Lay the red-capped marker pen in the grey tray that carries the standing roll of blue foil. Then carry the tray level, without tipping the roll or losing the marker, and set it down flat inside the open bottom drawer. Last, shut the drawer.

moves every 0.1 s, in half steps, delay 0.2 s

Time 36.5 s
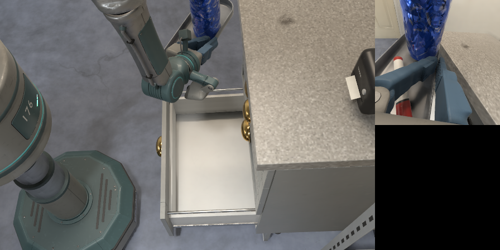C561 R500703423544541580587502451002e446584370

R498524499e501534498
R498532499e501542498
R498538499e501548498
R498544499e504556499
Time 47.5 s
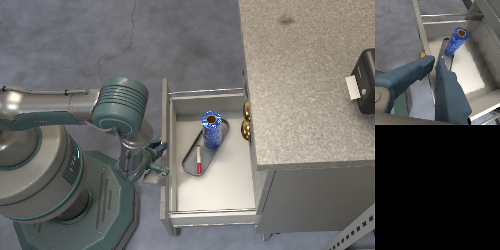C561 R449814398528572564589505455008e448674355

R451546456494506502495
R474550462496504499500
R501552470494500495500
R516550476494498494500
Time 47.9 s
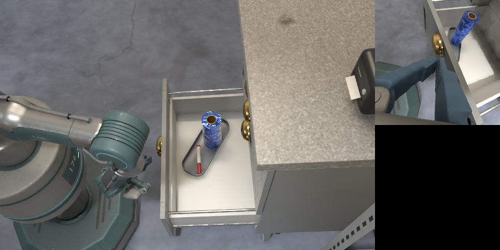C561 R436823388529574561587506451002e447684340

R526538488494498494500
R527522494496498495500
R532508501497500497500
R534502502498504499500
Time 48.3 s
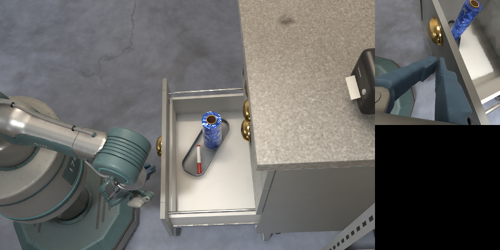C561 R439832384532574559587501452002e446694335

R543498504498508499500
R556498504500512500500
R587496505499520498500
R604496504499524498500
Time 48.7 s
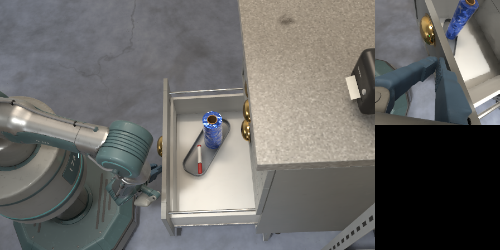C561 R446833384534575557586500449002e447693339

R610496504499526498500
R608496505501526498500
R609496506501526498500
R609496506500526500500
